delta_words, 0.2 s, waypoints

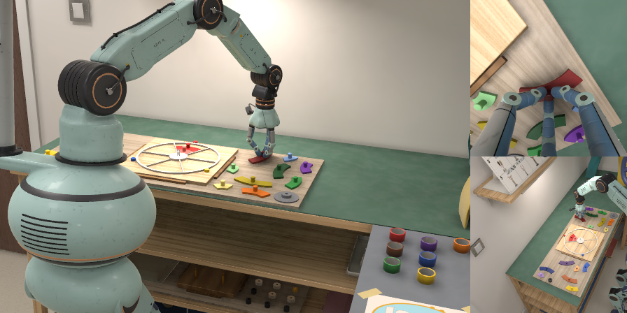R 103 697 1833, 0 100 0, 100 0 4, 9, tips 0 -12 147, 11 6 146, -11 6 147. Base. Camera 734, 1 36 93, 100 -2 0

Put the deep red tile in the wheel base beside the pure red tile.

R left 7 up 22 away 2 ccw 3 close 9t500513494i485491491m515491490
